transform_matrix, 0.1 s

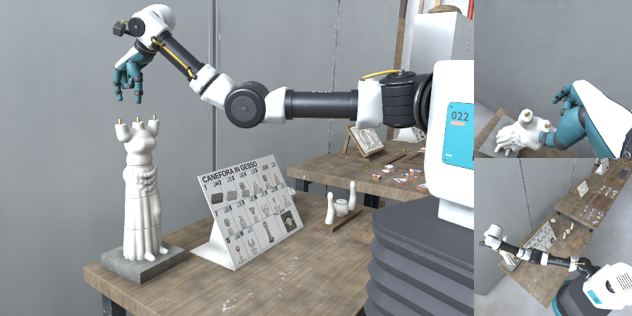R 456 -713 507, 1 -3 -100, 38 -92 4, 40, tips 15 9 124, 15 84 126, 6 43 72, -10 40 64, -22 40 57. Base. Camera 731 347 585, -49 -84 -22, -87 50 1
matrix: 0.924 0.382 0.011 0.456 0.382 -0.924 -0.034 -0.713 -0.003 0.036 -0.999 0.507; gripper: 0.040; thumb: 0.015 0.009 0.124; index: 0.015 0.084 0.126; middle: 0.006 0.043 0.072; ring: -0.010 0.040 0.064; little: -0.022 0.040 0.057
base: 0.000 0.000 0.000

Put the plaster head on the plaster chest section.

matrix: 0.929 0.370 0.010 0.449 0.370 -0.928 -0.033 -0.715 -0.003 0.034 -0.999 0.515; gripper: 0.041; thumb: 0.015 0.008 0.124; index: 0.015 0.085 0.126; middle: 0.006 0.043 0.074; ring: -0.010 0.040 0.065; little: -0.022 0.040 0.059
base: 0.000 0.000 0.001
